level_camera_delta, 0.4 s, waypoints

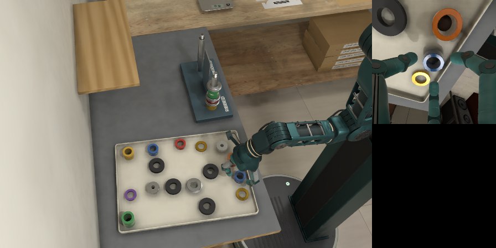R 207 1074 531, 0 100 0, 100 0 6, 61, tips 0 -39 152, 33 19 152, -34 20 152. Base. Camera 1124, 1 83 56, 100 -2 0

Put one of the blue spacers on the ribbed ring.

R500526500500500500481t500509500i492495500m508496500 B500500500
